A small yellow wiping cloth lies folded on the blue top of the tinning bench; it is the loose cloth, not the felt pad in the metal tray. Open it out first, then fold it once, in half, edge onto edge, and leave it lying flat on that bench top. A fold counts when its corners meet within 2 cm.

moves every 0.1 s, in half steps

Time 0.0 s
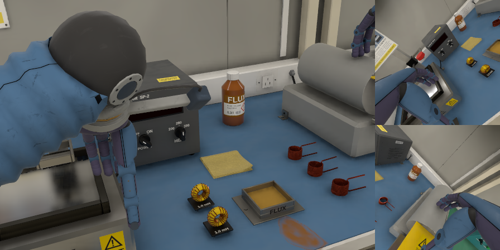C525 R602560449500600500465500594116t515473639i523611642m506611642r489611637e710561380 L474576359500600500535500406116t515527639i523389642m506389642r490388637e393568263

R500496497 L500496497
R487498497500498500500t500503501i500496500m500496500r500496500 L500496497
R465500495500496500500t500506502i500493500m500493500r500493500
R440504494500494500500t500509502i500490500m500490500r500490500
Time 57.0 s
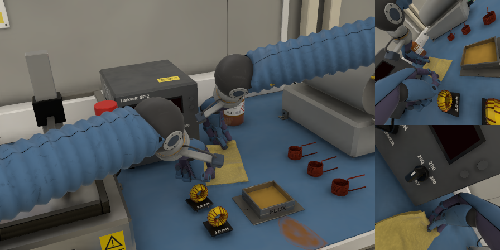C525 R515612459517598512453497588000t514533644i524546642m506545643r490542637e635530402 L498614408502600505467505406000t535410607i530382642m506469568r491471562e405556294

hold
Rm499490495
hold
R501498498m500489495
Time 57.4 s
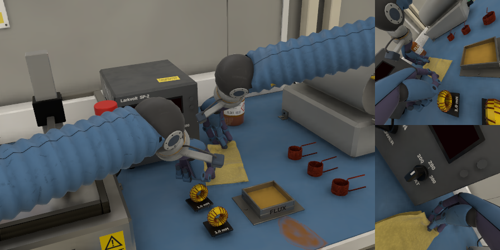C525 R516612459517598512453497588000t514534644i525545642m505544643r490542637e635530402 L498614408502600505467505406000t535410607i529382642m506469568r491471562e405556294

R508486496492496509500t503529495
R517472498485490518500
R527464502482486522500t502527496i495487494m499490495 Li500504501
R527468499483484520500t502526496
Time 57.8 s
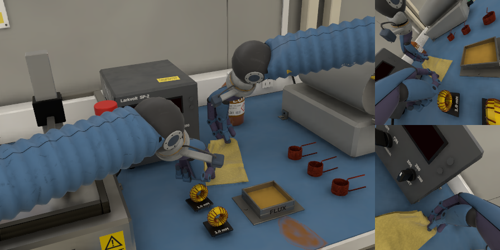C525 R518608459507600504448500585000t515534644i525545642m507544643r490542637e645531402 L498614409502600505466505406000t535410607i529382642m506469568r491471562e405556294

R518482500490490515500t502527496
Rt502526496 Li500503502
R501496498t502517498i496491496m499492496
Rt501514499i496493497m499493497
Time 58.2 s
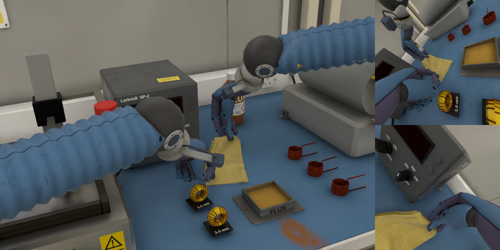C525 R520606459500600500444500583000t514534644i524545643m506545643r490542637e650533402 L498614409502600505467505406000t535410607i530382642m506469568r491471562e405556294

hold
hold
hold
hold
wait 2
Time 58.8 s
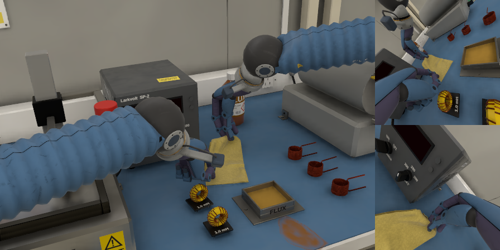C525 R520606459500600500444500583000t514534644i523546643m506544643r490542637e650532402 L498614409502600505467505406000t535410607i529382642m506469568r491471562e405556294

L502488510496494502500
L501476524496484502500i500503500
L502476541497476503500i500501500
L503486547499470502500i500498499
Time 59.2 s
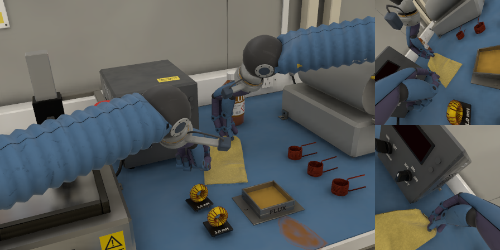C525 R519606459500600500444500583000t514534644i523546643m506544643r490542637e650532402 L498611414502600503476504403000t535410607i529385643m506469568r491471562e407555298

L504494545500472500500i500497499
L502496538502476501500
L501496521502486501500
hold
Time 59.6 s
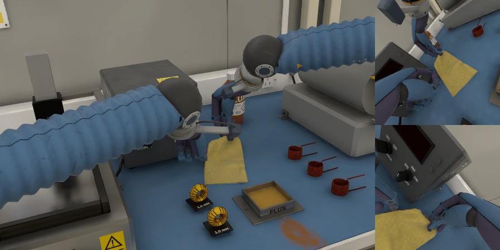C525 R519606459500600500444500583000t514534644i523546643m506544643r490542637e650532402 L498611422501600503493504400000t535410607i530382642m506469568r491471562e412556305

hold
hold
hold
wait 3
R499510502500506500500
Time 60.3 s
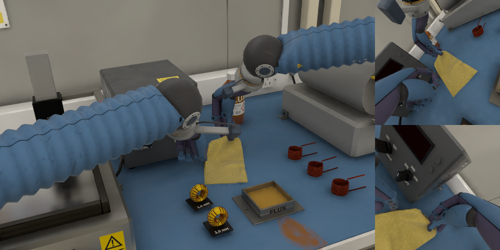C525 R520606459500600500444500583000t514534644i523546643m506544643r490542637e650532402 L498611422501600504493504400000t535410607i530382642m506469568r491471562e412556305

R497522503500512500500
R496526505500514500500
R497520503500512500500
R500510500500508500500
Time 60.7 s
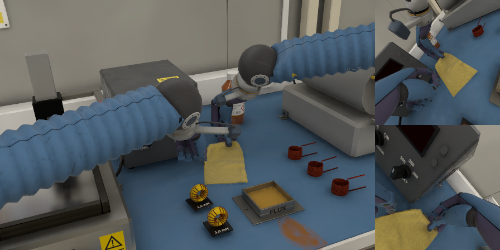C525 R519611460500600500451500587000t514534644i523546643m506544643r490542637e647535402 L498611422501600504493504400000t535410607i530382642m506469568r491471562e412556305

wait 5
R501498498
hold
hold
R499498502t502513499m500494497
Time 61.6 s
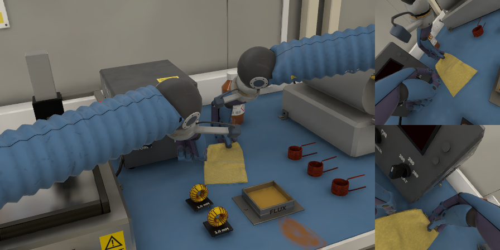C525 R519612460500600500453500588000t514534644i523546643m506544643r490542637e647535402 L498611422501600504493504400000t535410607i530382642m506469568r491471562e412556305

R497498503t501506500i499499498m500501498r500506501
R496498505t501493501i500510499m500512499r500512500
R498498506t500486500i500516499m500519500r500517500
R499498504t500483501i500516500m500517500r500512499
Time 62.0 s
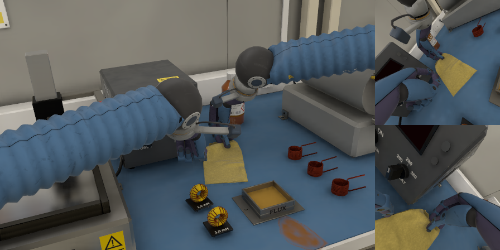C525 R518612461500600500453500588012t515529644i523555642m506555643r489554638e646535403 L498611422501600504493504400000t535410607i530382642m506469568r491471562e412556305

R497498503t500486500i500509501m500509500r500510500
R497494503t500491500i500503500m500502499r500506500
R499488504
R502478507r500502500
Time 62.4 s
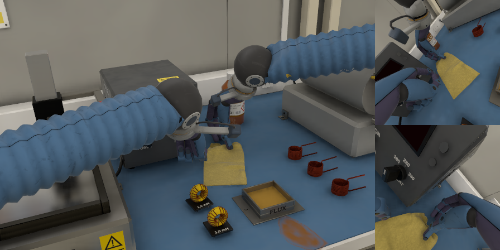C525 R517611462500600500453500588035t515515644i523564642m506564642r489564637e645535403 L498611422501600504493504400000t535410607i530382642m506469568r491471562e412556305

R506468508t500503500
R509462508t500504500
R510464506t500504500
R507476504
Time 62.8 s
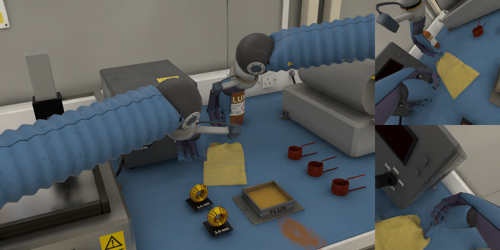C525 R518605464500600500453500588031t515518644i523564642m506564642r489565637e646532402 L498611422501600504493504400000t535410607i530382642m506469568r491471562e411556305

hold
hold
hold
R481502492498496499500t500502500i500499500m500499500r500498500 L501494483499512502500e494494492
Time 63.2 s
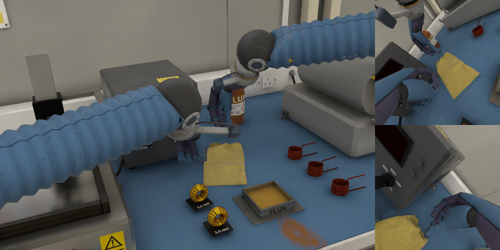C525 R519604465500600500453500588031t515518644i523564642m506564642r489565637e646532402 L498611422501600504493504400000t535410607i530382642m506469568r491471562e411556305

R462508489495492496500t500503500e452508504 L501492467499526502500e484494476
R455512488495490496500t501510501i499495499m500497500 L499494457500532500500e478500466
R462506492497492497500t500501500i499500500m501500500 L499498455500530500500
R481504495i500500501m500499500 L502508460500522500500
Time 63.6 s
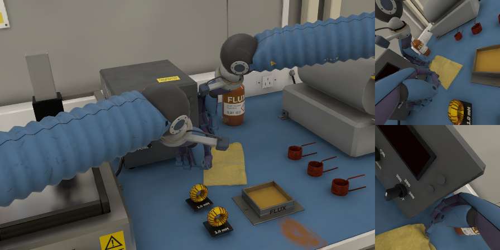C525 R510607462503600497447504585023t515524645i522562642m506562642r489563637e638533403 L498611413500600504471504404000t535410607i530382642m506469568r491471562e407554298

R497498497i501501501 L504516470500514500500
R503496500499500502500 L507518480
L503512487
L501506496
